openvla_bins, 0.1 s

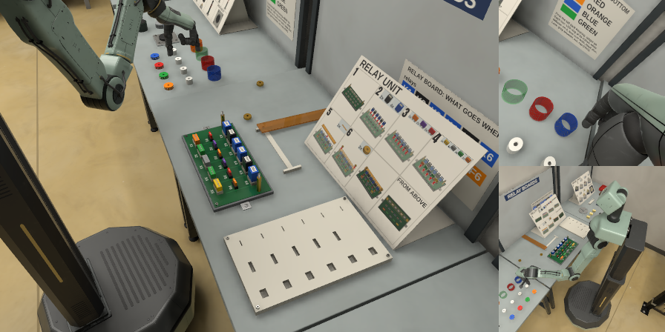R -233 -416 1356, 0 71 70, 95 -22 22, 52, tips 19 8 151, 19 107 152, 8 52 89, -13 48 80. Base. Camera 784, -1 -71 -71

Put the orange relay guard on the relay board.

128 128 128 128 128 128 183 128 128 128 128 128 128 128 128 128 128 128 128 128 128 128
